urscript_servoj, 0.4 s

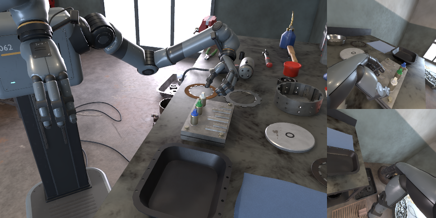R joints 97 46 -57 101 -108 98 -108, 494 33 254, 0 0 -100, 100 0 0, 96, tips 17 -13 122, 29 106 124, 6 107 125, -18 107 121. L joints -20 43 62 99 104 -99 5, 319 558 95, 11 -76 -64, -99 -14 -1, 42, tips 17 -17 123, 26 -76 124, 6 -76 124, -13 -40 67. Torso joints 549. Camera 1045 9 556, -77 37 -53, 43 90 0
servoj([1.6846, 0.8055, -0.9906, 1.7631, -1.8915, 1.7068, -1.8915]) # right
rq_move(0) # right
set_thumb([0.017, -0.013, 0.122]) # right
set_index([0.029, 0.106, 0.124]) # right
set_middle([0.006, 0.107, 0.125]) # right
set_ring([-0.018, 0.107, 0.121]) # right
servoj([-0.3516, 0.7518, 1.0790, 1.7292, 1.8170, -1.7219, 0.0807]) # left
rq_move(143) # left
set_thumb([0.017, -0.017, 0.123]) # left
set_index([0.026, -0.076, 0.124]) # left
set_middle([0.006, -0.076, 0.124]) # left
set_ring([-0.013, -0.040, 0.067]) # left
set_torso([0.549])

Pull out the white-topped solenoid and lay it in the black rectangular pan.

servoj([1.6851, 0.8043, -0.9909, 1.7622, -1.8918, 1.7069, -1.8915]) # right
servoj([-0.3810, 0.6507, 1.0307, 1.8495, 1.7806, -1.6666, 0.0884]) # left
rq_move(142) # left
